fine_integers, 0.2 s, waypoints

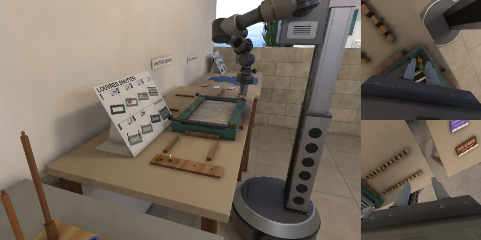R 372 -472 239, 0 0 -100, -29 -96 0, 54. L 284 -41 93, 0 0 -100, -67 75 0, 25. Base. Camera 188 1357 446, 32 -87 -37, -94 -34 0
37158,-47242,23949,-31036,4614,-52,5407,28369,-4062,9325,-11197,29349,-35,2514,0,0,0

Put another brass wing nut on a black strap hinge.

37136,-47242,23953,-31039,4615,-55,5407,28772,-960,11143,-13117,28545,-18,2514,-10,1,0
